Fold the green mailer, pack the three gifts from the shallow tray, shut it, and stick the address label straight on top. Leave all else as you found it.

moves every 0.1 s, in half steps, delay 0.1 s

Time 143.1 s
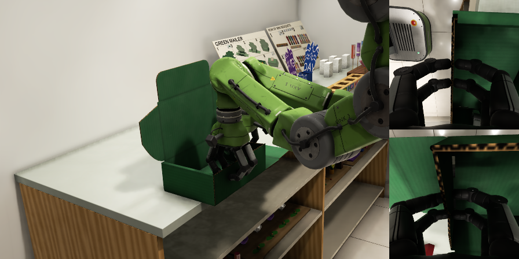C517 R524615540486597519439507421000t516490628i518504628m482502627r482487628e600572496 L514611496499600502421498561002t519506631i518488630m482488630r482506631e553565430

Ri494474474m493477479r493526479 Lt500497496i500509495m500509495r500490494
Ri494474474m493477479r493526479 Lt500492493i500516490m500516490r500484489
Ri494474474m493477479r493526479 Lt500490492i500518488m500519487r500481486
Ri494474474m493477479r493526479 Lt500491494m500518488
Ri494474474m493477479r493526479
Ri494474474m493477479r493526479
Ri494474474m493477479r493526479
Ri494474474m493477479r493526479 L500496500
Ri494474474m493477479r493526479
Ri494474474m493477479r493526479
Ri494474474m493477479r493526479
Ri494474474m493477479r493526479
Rt504516489i494475475m493478480r493525480
R504502499i494475476m493479481r493525481
R504500499t504515490i494476477m493479482r493524482
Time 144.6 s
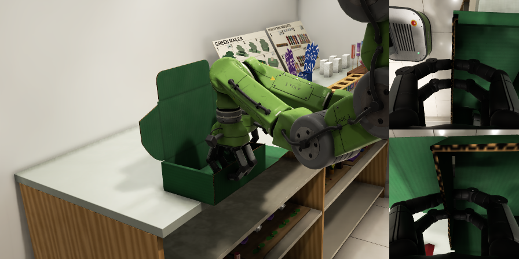C517 R524615540486597519439507421000t516490629i518504629m482502627r482487628e600572496 L514612496499600502421498561000t519505629i518490629m482490630r482505630e553565430

Rt504515489i494475476m493479481r493524481
Rt500513495i494478481m493481485r493521485
Rt497510497i495484487m494486490r494516490
R504478501t497507498i496490493m496492495r496510494
R511438506t498505498i497493496m497496498r497506497
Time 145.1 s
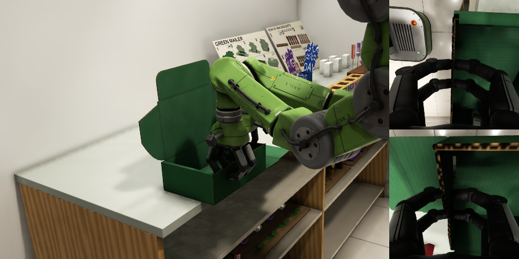C517 R525614540486597519440507421000t519489631i518503629m482502627r482487629e600572496 L514611496499600502421498561000t519505629i518491629m482490629r482505630e553565430

R516414514500492500500t499503497i498496497m498498499r498504498
R521418517498480500500t500502497i498497498m498500500r498501500
R524434520496464499500i499498499m499500501r498500501
R528460522492448498500t500502499i499498499m499501501r499499501 Li500519486m500518490r500481489
R528478524492438498500t500502499i499497498m499501501r499499501
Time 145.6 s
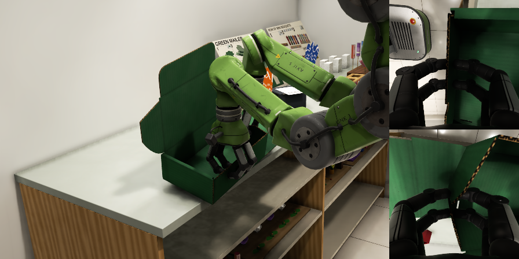C517 R530597545482598513460505408000t519489630i518505631m482504629r482487630e601567500 L514610496499600504421497561000t519505629i518490631m482490629r482505629e553565429

R528492524490436498500t500502500m500499501r500501500
R526500524492434500500t500496500i500510500m500510501r500499500 Lt499492495i500518487m500518488r500481485
R524502521492434500500t500490501i500516501m500515501r500494501
R521504517493434503500t500489501i500516501m500515500r500492500
R515508515495434505500t500493500
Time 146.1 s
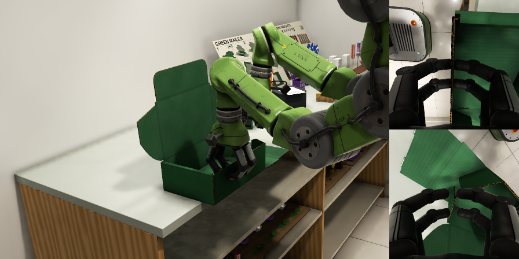C517 R535597551480598494518498402020t519481631i518517631m482517631r482482631e602563506 L514611496498600502421498561000t518505629i518491630m482490630r482505630e553565430

R510518512499434506500i500504500
R506528511498436508500r500499500
R502534511498436510500
R501536513500436510500
R498544510500448508500
